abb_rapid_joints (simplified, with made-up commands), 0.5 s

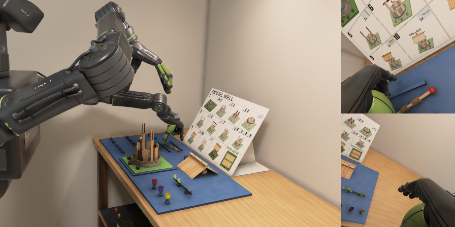R joints 117 15 -73 99 -98 106 -99, 426 9 393, 0 0 -100, 100 0 0, 96, tips 15 -12 123, 21 106 124, 4 106 125, -13 107 122, -28 104 102. L joints 69 55 -73 62 47 -62 44, 601 526 45, -9 14 -99, -85 -52 0, 70, tips 15 11 123, 15 -103 125, 6 -44 74, -10 -41 66, -22 -39 59. Torso joints 405. Base. Camera 330 -1023 601, 16 95 -26, 99 -15 4
T_ROB_R: MoveAbsJ [117.1,15.4,-72.9,99.0,-97.6,105.6,-98.9], v10, fine, tool0;
T_ROB_R: g_MoveTo 96.0;
T_ROB_R: Set_thumb [15.0,-11.9,123.1];
T_ROB_R: Set_index [21.1,105.6,124.2];
T_ROB_R: Set_middle [4.0,106.2,125.3];
T_ROB_R: Set_ring [-12.5,106.7,121.6];
T_ROB_R: Set_little [-28.1,104.4,102.2];
T_ROB_L: MoveAbsJ [68.7,54.5,-72.6,62.1,46.8,-61.7,44.3], v10, fine, tool0;
T_ROB_L: g_MoveTo 69.7;
T_ROB_L: Set_thumb [15.3,11.5,123.1];
T_ROB_L: Set_index [15.2,-102.7,124.7];
T_ROB_L: Set_middle [6.3,-43.8,74.3];
T_ROB_L: Set_ring [-9.6,-40.5,65.7];
T_ROB_L: Set_little [-21.6,-39.4,59.0];
Set_torso [404.9];
Set_base [0.0,0.0,0.0];

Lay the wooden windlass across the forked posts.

T_ROB_R: Set_thumb [14.9,-11.9,123.1];
T_ROB_L: MoveAbsJ [66.2,57.8,-70.5,64.4,51.2,-57.4,43.5], v30, fine, tool0;
T_ROB_L: g_MoveTo 45.7;
T_ROB_L: Set_thumb [15.2,-6.2,119.5];
T_ROB_L: Set_index [15.1,-86.8,120.0];
T_ROB_L: Set_middle [6.3,-43.8,73.9];
T_ROB_L: Set_ring [-9.6,-40.6,65.9];
T_ROB_L: Set_little [-21.5,-39.4,59.1];
Set_base [0.0,-0.1,0.0];
